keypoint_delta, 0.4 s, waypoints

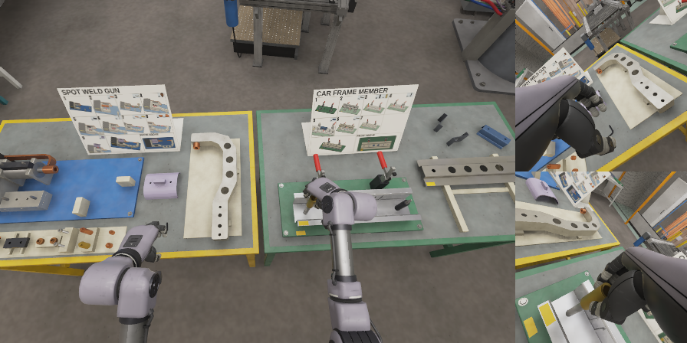R 187 798 279, 0 100 2, -55 -2 84, 19, tips 15 28 124, 22 62 126, 5 62 126, -12 42 57, -28 39 52. L -281 723 119, 0 100 0, 0 0 -100, 44, tips 15 -17 124, 23 -76 125, 5 -76 125, -11 -40 66, -27 -37 59. Base. Head 0 64. Camera 985, 0 90 44, 100 0 0

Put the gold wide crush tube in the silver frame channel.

R500510500492501512508501488t501507498i500496499m500497499r500500500l500499501 L500500500500500496500500505t500500500m500500500r500500500l500500500 B500500500 E501500
